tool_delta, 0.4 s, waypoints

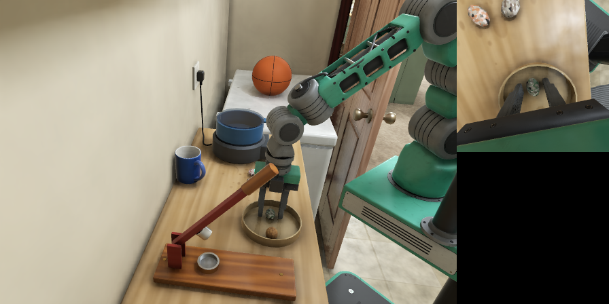R 146 569 661, 0 100 0, 99 0 -12, 43. Camera 588, 3 50 86, 100 -6 0

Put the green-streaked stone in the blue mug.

R500500499500500499483
